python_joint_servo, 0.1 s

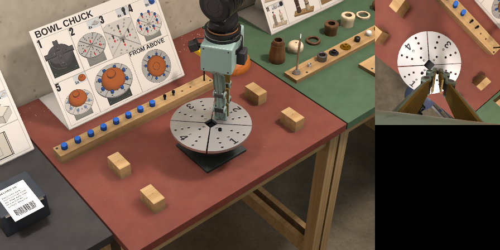R joints -29 35 122 0 24 166, 582 308 119, 0 0 -100, 69 -72 0, 9. Torso joints 155. Camera -531 977 1192, 67 -34 -65, -47 -88 -3
arm.servo_j([-0.509, 0.605, 2.130, -0.002, 0.411, 2.892])
arm.gripper.move(0.009)
torso.move(0.155)

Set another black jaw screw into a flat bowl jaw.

arm.servo_j([-0.509, 0.605, 2.132, -0.002, 0.410, 2.891])
arm.gripper.move(0.024)
